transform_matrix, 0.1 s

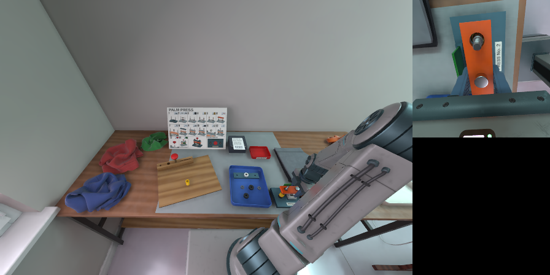R 346 -300 884, 0 0 -100, -100 1 0, 36. Base. Head 0 42. Camera 7 150 1553, 74 0 -67, 0 -100 0
matrix: -0.014 -1.000 -0.002 0.346 -1.000 0.014 0.000 -0.300 0.000 0.002 -1.000 0.884; gripper: 0.036
base: 0.000 0.000 0.000
head: 0.002 0.734

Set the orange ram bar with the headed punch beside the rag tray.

matrix: -0.014 -1.000 -0.001 0.346 -1.000 0.014 0.000 -0.301 0.000 0.001 -1.000 0.886; gripper: 0.000
base: 0.000 0.000 -0.001
